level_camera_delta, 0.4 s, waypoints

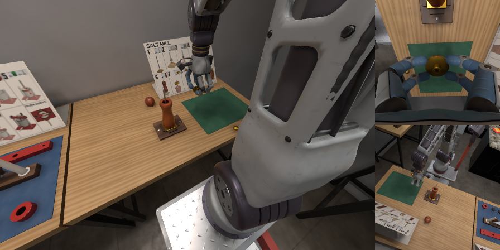R 45 317 474, 0 100 0, -47 0 88, 31, tips 18 -25 130, 18 23 130, -18 22 130, -18 -24 130. Camera 483, 0 76 65, 100 0 0

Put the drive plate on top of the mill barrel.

R433428465500500500485t500501499i500497499m500497499r500505498
